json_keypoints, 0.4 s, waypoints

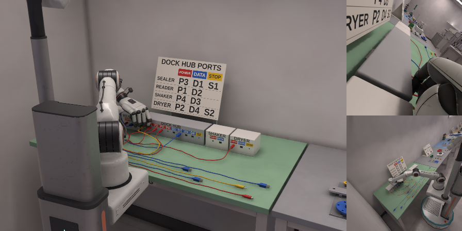R 675 165 30, -1 -23 -97, -26 -94 22, 0, tips 22 56 153, 26 81 156, 9 64 89, -15 61 79, -31 59 72. Base. Camera -1066 -736 831, 87 36 -35, 38 -92 -1
{"arm": {"points": [676.7, 192.5, 146.9, 677.6, 174.5, 27.9, 672.4, 155.7, 32.3], "thumb": [22.0, 55.8, 152.8], "index": [25.8, 81.0, 155.8], "middle": [9.5, 63.8, 89.1], "ring": [-14.7, 60.8, 79.5], "little": [-31.1, 59.3, 71.8]}, "base": [0.0, 0.0, 0.000]}

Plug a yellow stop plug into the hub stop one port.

{"arm": {"points": [677.3, 193.0, 146.8, 677.7, 175.0, 27.7, 672.5, 156.2, 32.3], "thumb": [27.5, 76.8, 140.9], "index": [30.0, 59.5, 143.2], "middle": [9.5, 63.2, 89.4], "ring": [-15.0, 61.3, 79.2], "little": [-30.2, 58.9, 72.2]}, "base": [0.3, 0.0, 0.000]}
